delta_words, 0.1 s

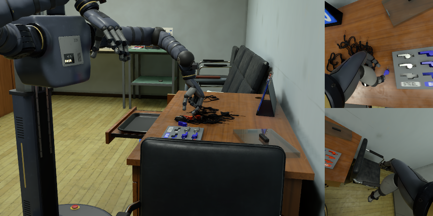R -155 117 1109, 0 100 0, 89 0 -46, 96, tips 15 -12 123, 21 106 124, 4 106 125, -13 107 122, -28 104 102. L 121 400 1570, -40 88 -25, -87 -45 -18, 17, tips 15 -25 124, 15 -69 125, 6 -43 74, -10 -40 66, -22 -39 60. Base. Camera 1234, 0 24 97, 100 -1 0

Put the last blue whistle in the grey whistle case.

R right 0 L left 7 up 2 away 5 tipaway 11 ccw 9 tipright 10 close 1t500500500i500500500m500499500r500500500l500500500 B500500500
